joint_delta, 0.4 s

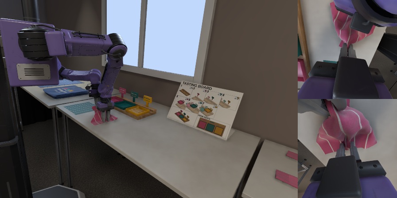R joints 97 -3 41 94 -72 -47 5, 385 11 13, 1 0 -100, 99 16 1, 20. L joints 21 44 128 123 13 104 134, 368 113 71, 6 -19 -98, -96 -29 0, 7. Torso joints 843. Base. Camera 87 -960 473, 51 81 -29, 85 -51 8

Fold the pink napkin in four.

R483503504490488494502493 L496498499494499493500500 T504 B500500500
